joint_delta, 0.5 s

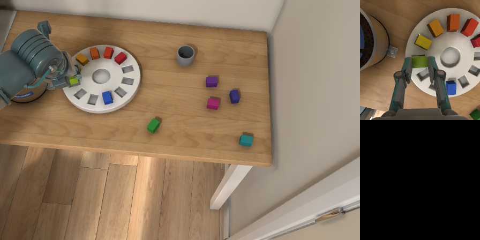R joints 35 88 75 86 16 -72 -62, 641 -348 61, 37 5 -93, 38 -92 10, 29. Torso joints 605. Base. Camera 185 -641 801, 43 -1 -90, 7 -100 4

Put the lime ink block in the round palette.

R501488500500501511496491 B500500500
